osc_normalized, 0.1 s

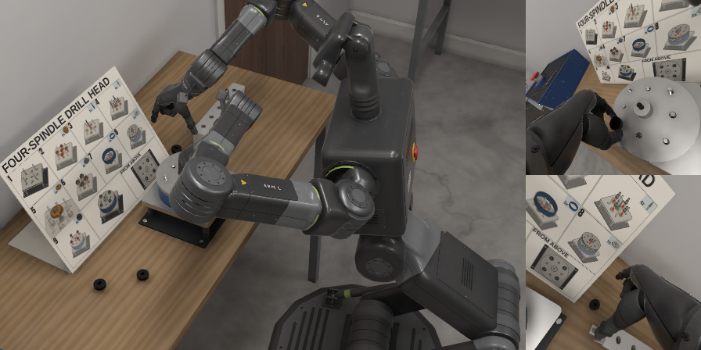R 546 -117 95, -1 0 -100, 98 -18 -1, 72, tips 15 -12 123, 15 106 124, 6 43 74, -10 41 66, -21 39 60. L 407 119 139, 0 0 -100, -87 -50 0, 12, tips 15 -28 124, 15 -65 125, 7 -45 63, -10 -43 56, -22 -42 50. Camera -45 1357 1391, 17 -71 -68, -97 -23 0

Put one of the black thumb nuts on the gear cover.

[0.000, 0.000, 0.000, 0.000, 0.000, 0.000, -0.49, 0.000, 0.000, 0.000, 0.000, 0.000, 0.000, 0.000, 0.000, 0.000, 0.000, 0.000, 0.000, 0.000, 0.000, 0.000, -0.002, 0.003, -0.007, 0.000, 0.000, 0.000, 1.00, 0.000, 0.000, 0.000, 0.000, 0.000, 0.000, 0.000, 0.000, 0.000, 0.000, 0.000, 0.000, 0.000, 0.000, 0.000]
